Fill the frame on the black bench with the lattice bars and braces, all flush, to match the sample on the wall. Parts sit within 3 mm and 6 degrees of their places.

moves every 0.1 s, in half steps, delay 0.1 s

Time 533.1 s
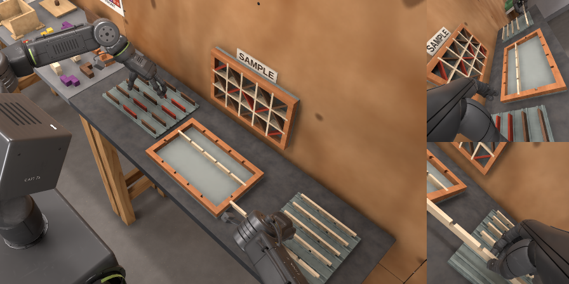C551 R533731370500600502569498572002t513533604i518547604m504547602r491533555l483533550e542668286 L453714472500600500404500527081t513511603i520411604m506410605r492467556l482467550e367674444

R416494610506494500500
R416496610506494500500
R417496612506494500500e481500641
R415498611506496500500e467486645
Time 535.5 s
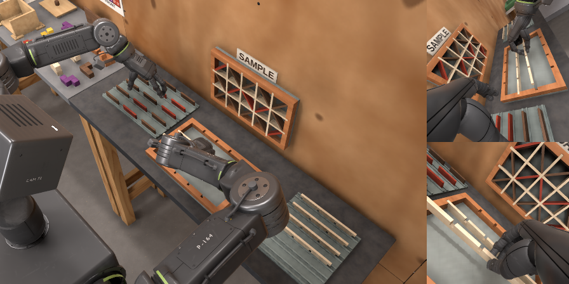C551 R491736425500600510563492577002t513533604i518547604m504547601r491533555l483533550e522667348 L453714472500600500404500527081t513511603i520411604m506410605r492467556l482467550e367674443

hold
R497500494500504497500
R497502494499506493500
R495504494498508491500
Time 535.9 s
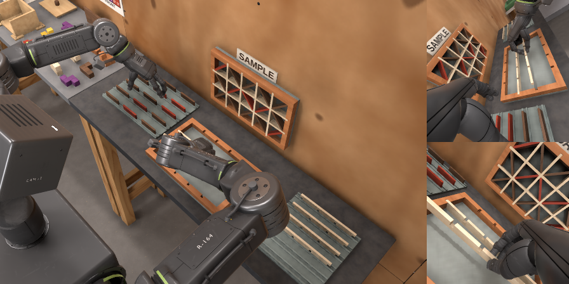C551 R491736425502600510564491576002t513533604i518547604m504547601r491533555l483533550e521667348 L453714472500600500404500527081t513511603i520411604m506410605r492467556l482467550e367674443

R496508496
R497512497499504496500
R500514497
R499510499
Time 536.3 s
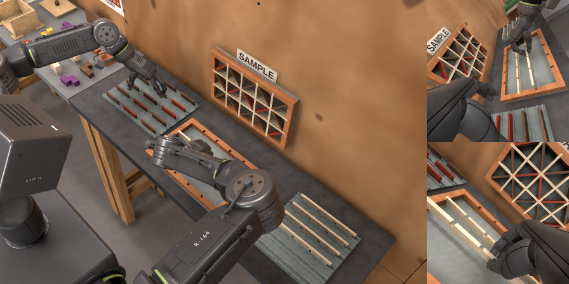C551 R490738425505600509566490574002t513533604i518547604m504547601r491533555l483533550e520668350 L453714472500600500404500527081t513511603i520411604m506410605r492467556l482467550e367674443

R496506501
R494502503
R494502503501500501500
R496502501
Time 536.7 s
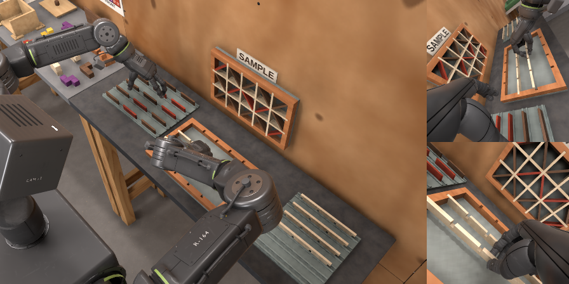C551 R490739425505599509566490574002t513533604i518547604m504547601r491533555l483533550e519669351 L453714472500600500404500527081t513511603i520411604m506410605r492467556l482467550e367674443

R497506500503500503500
R500508497
R500510497503500503500
R502510496503500503500
